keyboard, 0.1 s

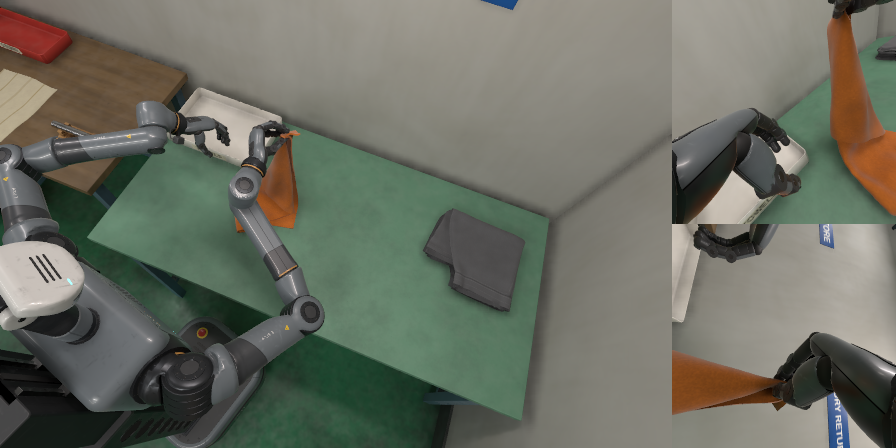R -92 829 678, 71 31 63, -47 -45 76, 0, tips 17 36 124, 24 52 125, 6 53 125, -13 47 121. L -306 962 728, 24 96 -12, -66 7 -74, 46, tips 17 -16 124, 26 -78 125, 6 -78 125, -15 -77 121. Base. Camera 1162, 7 90 44, 100 -8 0

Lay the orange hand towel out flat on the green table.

R> d4 f5 w6 x1 L> d2 f2 w2 i1 j1 x1
